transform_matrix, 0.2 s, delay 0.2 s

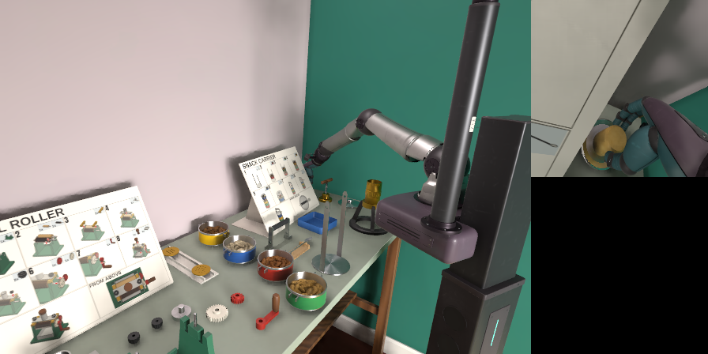R 818 -26 60, 0 0 -100, 98 21 0, 39, tips 15 15 124, 24 70 125, 6 69 125, -10 40 63, -21 39 57. Base. Camera -520 848 582, 86 -42 -30, -43 -90 2
matrix: -0.210 0.978 0.001 0.818 0.978 0.210 -0.003 -0.026 -0.003 0.000 -1.000 0.060; gripper: 0.039; thumb: 0.015 0.015 0.124; index: 0.024 0.070 0.125; middle: 0.006 0.069 0.125; ring: -0.010 0.040 0.063; little: -0.021 0.039 0.057
base: 0.000 0.000 0.000

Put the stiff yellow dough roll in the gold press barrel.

matrix: -0.210 0.978 0.001 0.817 0.978 0.210 -0.003 -0.027 -0.003 0.000 -1.000 0.072; gripper: 0.025; thumb: 0.016 0.023 0.124; index: 0.023 0.067 0.124; middle: 0.006 0.065 0.124; ring: -0.010 0.041 0.059; little: -0.021 0.040 0.055
